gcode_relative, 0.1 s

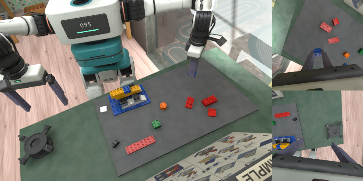R 495 -154 237, 0 0 -100, 0 -100 0, 128. L 342 455 116, 1 2 -100, 83 -56 0, 31. Base. Camera 895 177 718, -64 0 -77, 13 99 -10

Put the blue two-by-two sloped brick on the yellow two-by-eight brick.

T2 G91 G1 X1.7 Y-28.5 Z0.2 A-0.1 B0.0 C4.8 S0.0
